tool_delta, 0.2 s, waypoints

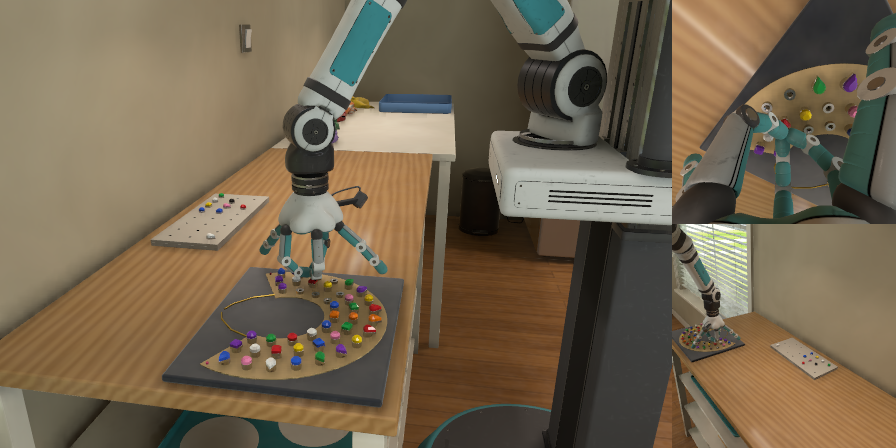R -42 407 868, 0 100 0, -38 0 -92, 1, tips 0 -6 133, 113 -36 129, 6 7 134, -6 6 134, -113 -37 129. Base. Camera 444, 0 34 94, 100 1 0

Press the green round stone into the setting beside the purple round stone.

R500501500500500500499t500503500i499500501m497498498r503498497l501500501 B500495500
